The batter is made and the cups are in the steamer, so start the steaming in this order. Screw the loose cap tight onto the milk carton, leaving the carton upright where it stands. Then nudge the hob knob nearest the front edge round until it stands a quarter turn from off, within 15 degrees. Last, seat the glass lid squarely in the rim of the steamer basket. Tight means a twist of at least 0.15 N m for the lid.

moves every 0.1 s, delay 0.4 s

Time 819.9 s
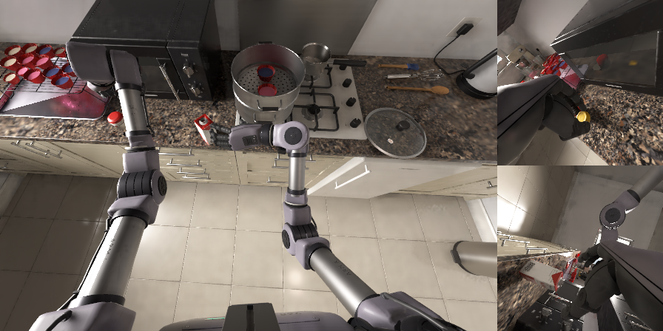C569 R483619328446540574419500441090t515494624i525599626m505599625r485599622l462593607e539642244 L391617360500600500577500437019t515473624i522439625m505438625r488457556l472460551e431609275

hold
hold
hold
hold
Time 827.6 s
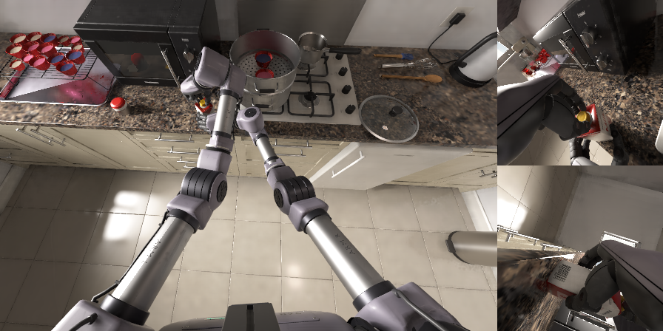C568 R455652364443539572422500438050t516511624i523575626m505576625r487576621l466575609e530617275 L455628368500600499578499437019t515473624i522439625m505438625r488457556l472460551e472606275

Rl499498500 L500501498500553499500
Rl499498500 L500501498500552499500
Rl499498500 L500501498499552499500
Rr500498500l499498500 L499501498499551499500
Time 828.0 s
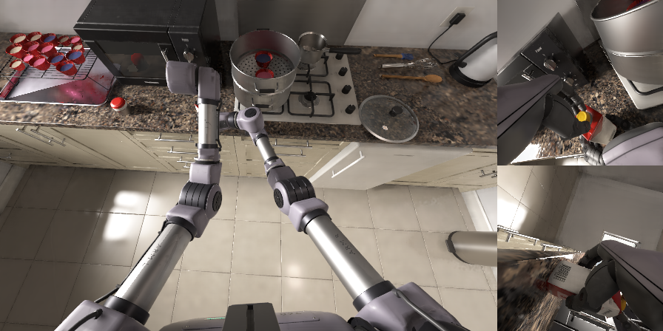C568 R455652364443539572422500438050t515510624i523575626m505576625r487576621l466575609e530617275 L455628367500600500511500401019t515473624i522439625m505438625r488457556l472460551e466615271

Rl499498500 L498501498499547499500
Rl499498500 L499501498499543499500
Rr500497500l499498500 L499501498499531499500t501488497i500504499m500507497
Rl499498500 L499501498500516499500t500499500i500499500m500501500
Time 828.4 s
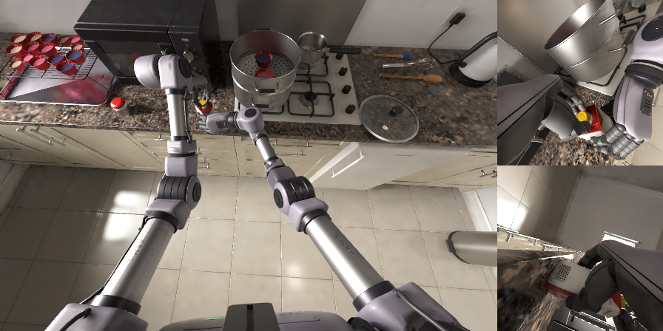C568 R455652364443539572422500438050t515510624i523575625m505576625r487576621l466575609e530617275 L455628367499600500445500416019t515473624i522439625m505438625r488457555l472460551e451611277

Rl499498500 Lt500501500m500499500
Rl499498500 L500501499
Rl499498500 Lt500501500i500499500m500500499
Rl499498500 Lt500501500m500499500
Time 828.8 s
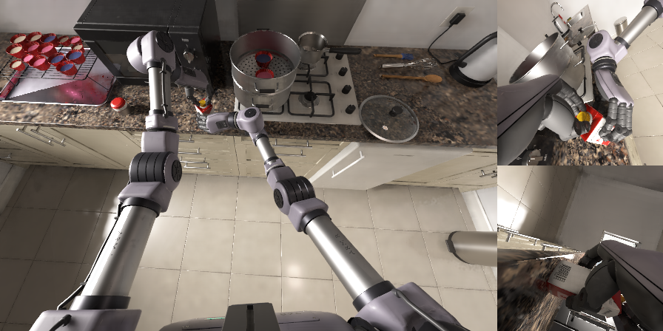C568 R455652364443539572422500438050t515511624i523575625m505576625r487576622l466575609e530617275 L455629366499600500404499472019t515473624i522439625m505438625r488457555l472460551e444594285

Rl499498500 Lt500505500i501495500m500495500r500500501
Rl498498500 Lt500508499i501490500m500490500r500502505l500501504
Rl498498500 Lt500505500m500490500r500503506l501503505
Rt502525496l498498500 Lt500502500m500495500r500503507l501502506
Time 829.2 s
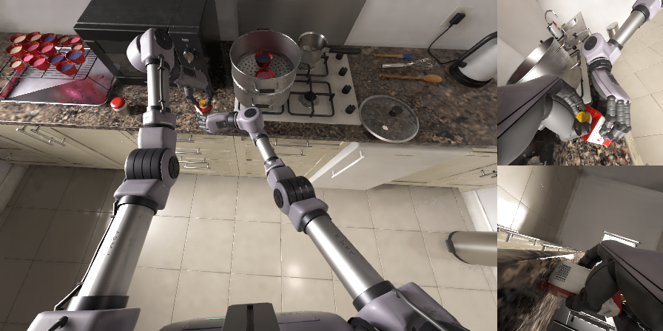C568 R455652364443539572422500438050t515511624i523575625m505576625r487576622l466575609e530617275 L455629366500600500403500476023t515474625i522437625m505436625r488457555l472460551e443593286

Rl498498500 Lt500499500r500501506l500501505
Rl498498500
Rl498498500 L500500501500490500500l500500502
Rl498498500 L501500501500473500500l500500501
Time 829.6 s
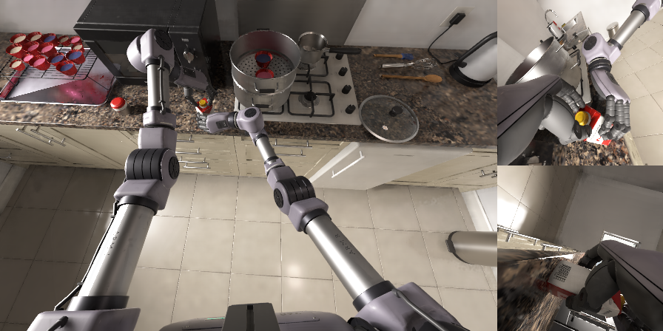C568 R455652364443539572422500438050t515510624i523575625m505576625r487576622l466575609e530616275 L455629366500600500403500476038t515481624i523429625m505427625r488459560l473461554e443593285

Rl498498500 L502501500500461500500l500500501
Rl498498500 L502501501500453500500
Rl498498500 L501500502500449500500
Rl498498500 L501501501500448500500r500500501
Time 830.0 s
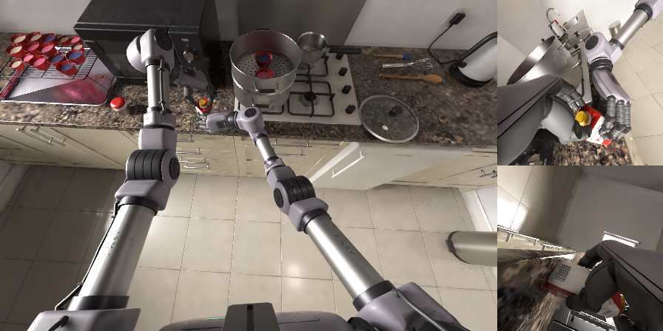C568 R455652364443539572422500438050t515510624i523575625m505576625r487576622l466575609e530616275 L455629366500600500405500470038t515480624i523427625m505426625r489460565l473462559e444596285

Rl498498500 L501501501500448500500
Rl498498500 L501501502500448501500
Rl498498500 L500500502500448501500
Rl498498500 L500500502500447501500
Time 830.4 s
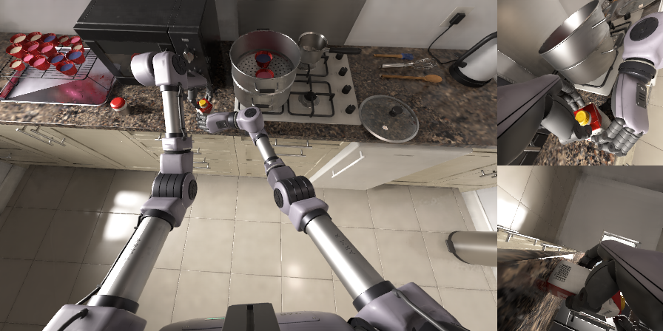C568 R455652364443539572422500438050t515510624i523575625m505576625r487576622l466575609e530616275 L455629366500600499444500417038t515480624i523427625m505426625r489460565l473462559e452612276

Rl498498500 L500500502500447502500
Rl498498500 L500500502499448502500
Rl498498500 L499500502499450501500
Rl498498500 L498499501500456501500
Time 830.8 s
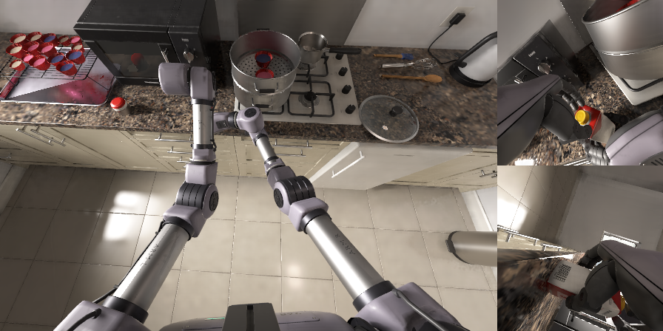C568 R455652364443539572422500438050t515510624i523575625m505576625r487576622l466575609e530616275 L455629367502600499518499402038t515480624i523427625m505426625r489460566l473462559e466615271

Rl498498500 L499499501500462501500
Rl498498500 L499500500500468501500
Rl498498500 L498499500500481501500
Rl498498500 L499500499500494500500
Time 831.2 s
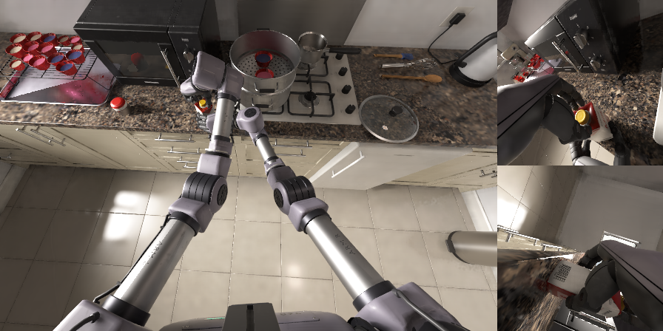C568 R455652364443539572422500438050t515510624i523575625m505576625r487576622l466575609e530616275 L455629368501600500582499443038t515480624i523427625m505426625r489460566l473462559e472605276

Rl498498500
Rl497498500
Rl497498500
Rl497498500
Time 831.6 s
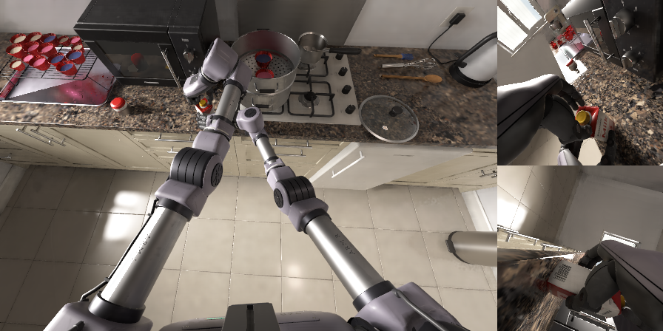C568 R455652364443539572422500438050t515510624i523575625m505576625r487576622l466575609e530617275 L454629368500600500599500485038t515480624i523427625m505426625r489460566l473462559e471588283

Rl497498500
Rl497498500
Rl497498500
Rl497498500
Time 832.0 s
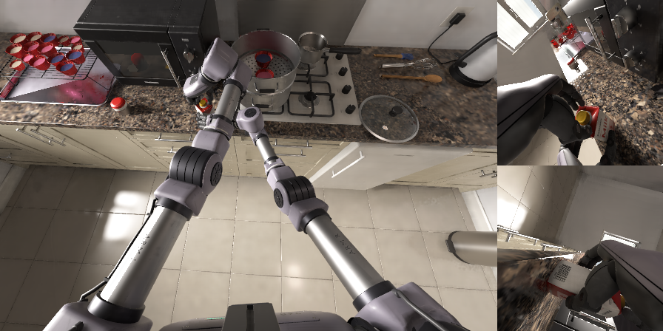C568 R455652364443539572422500438050t515510624i523575625m505576625r487576622l466575609e530616275 L454629368500600500599500486038t515480624i523427625m505426625r489460566l473462559e470588283

Rl497498500
Rl497498500
Rl497498500 L501500499
Rl497498500 L503499499
